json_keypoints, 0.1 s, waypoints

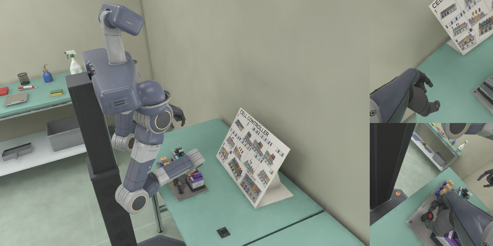R 188 -51 46, 0 0 -100, -25 97 0, 9, tips 13 30 125, 18 64 125, 7 45 69, -10 41 62, -22 40 56. L 330 322 145, 0 0 -100, -100 8 0, 24, tips 15 -19 124, 15 -73 125, 7 -43 74, -10 -40 66, -21 -39 59. Base. Camera -127 -1103 986, 29 82 -49, 92 -38 -9
{"right": {"points": [187.3, -50.7, 166.2, 191.2, -64.6, 46.2, 183.8, -36.5, 46.2], "thumb": [12.8, 30.3, 124.6], "index": [17.5, 64.2, 125.5], "middle": [6.6, 44.5, 69.4], "ring": [-10.2, 41.2, 62.3], "little": [-21.7, 40.0, 56.4]}, "left": {"points": [330.0, 321.8, 264.6, 308.4, 323.5, 144.5, 352.1, 319.9, 144.6], "thumb": [15.1, -19.4, 124.3], "index": [15.3, -73.4, 125.2], "middle": [6.7, -43.2, 73.7], "ring": [-9.6, -40.0, 66.2], "little": [-21.4, -39.4, 59.4]}, "base": [0.0, 0.0, 0.000]}

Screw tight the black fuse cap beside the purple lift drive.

{"right": {"points": [187.2, -50.9, 166.9, 190.2, -60.4, 46.9, 185.0, -41.1, 47.0], "thumb": [19.8, 41.9, 120.6], "index": [16.9, 52.7, 122.3], "middle": [6.6, 44.5, 68.6], "ring": [-10.3, 41.1, 61.5], "little": [-21.0, 40.1, 55.4]}, "left": {"points": [329.3, 321.5, 264.7, 308.5, 323.2, 144.5, 352.3, 319.3, 144.9], "thumb": [14.6, -18.8, 124.5], "index": [14.6, -73.7, 125.9], "middle": [6.7, -43.9, 73.1], "ring": [-9.6, -40.0, 66.3], "little": [-20.9, -39.5, 58.9]}, "base": [0.1, -0.1, 0.000]}
